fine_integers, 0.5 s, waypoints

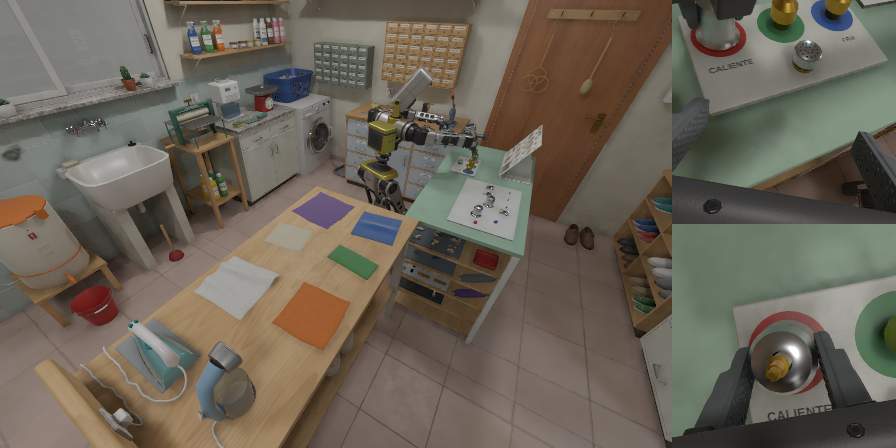R 594 -310 902, 18 -37 -91, -90 -44 0, 46. L 518 -141 953, -11 -77 -63, -99 14 0, 110. Base. Camera -1332 -1322 1797, 44 64 -63, 83 -56 1
59425,-31023,90234,24403,-15140,5280,4608,51832,-14142,95250,15471,-17912,7400,11000,0,0,0

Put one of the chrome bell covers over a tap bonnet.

59425,-31020,90034,24403,-15139,5280,7146,51917,-14182,95168,15476,-17906,7382,11000,-1,1,2
